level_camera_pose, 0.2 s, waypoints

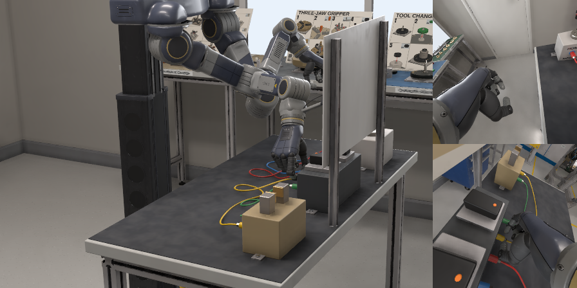R 204 615 1778, 29 96 -1, -54 16 -82, 10, tips 16 29 106, 19 64 107, 7 44 65, -10 42 56, -22 42 51. L 336 516 2404, 0 97 -26, -100 1 4, 10, tips 17 -29 107, 18 -65 108, 6 -43 74, -10 -40 66, -21 -39 59. Base. Camera 1519, -1 28 96, 100 3 0
R551654695529596499446516418010t500500500i500500500m500500500r500500500l500500500 L584629851500597474400501504010t500500500i500500500m500500500r500500500l500500500 B500500500

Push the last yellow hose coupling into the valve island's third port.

R544647699532595498451514414011t501500500i499501501m500500506r500499506l501498505 Lr500500499l500500499
